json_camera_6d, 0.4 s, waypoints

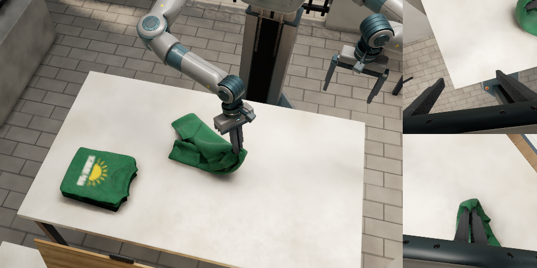R 127 53 1454, 15 73 66, -86 43 -28, 5. L 464 -133 1330, 0 55 84, -93 -31 20, 128. Base. Camera 1405, 0 -55 -84
{"right": {"position": [0.127, 0.053, 1.454], "rotation": [0.492, 0.527, -0.693, -0.858, 0.428, -0.284], "gripper": 0.005}, "left": {"position": [0.464, -0.133, 1.330], "rotation": [-0.373, 0.775, -0.509, -0.928, -0.314, 0.201], "gripper": 0.128}, "base": [0.000, 0.000, 0.000]}

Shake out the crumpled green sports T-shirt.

{"right": {"position": [0.190, 0.127, 1.468], "rotation": [0.489, 0.521, -0.700, -0.860, 0.423, -0.286], "gripper": 0.000}, "left": {"position": [0.464, -0.133, 1.330], "rotation": [-0.373, 0.775, -0.510, -0.928, -0.314, 0.201], "gripper": 0.128}, "base": [0.000, 0.000, 0.000]}
